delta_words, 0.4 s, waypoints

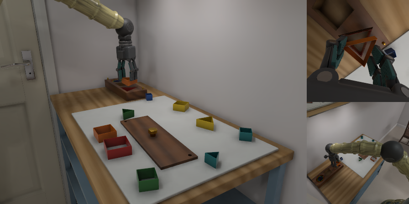R -133 249 1137, 1 100 0, 86 -1 -51, 59. Base. Camera 358, -1 32 95, 100 2 0

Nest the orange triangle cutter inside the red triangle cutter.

R left 5 down 8 away 7 tipaway 0 close 3
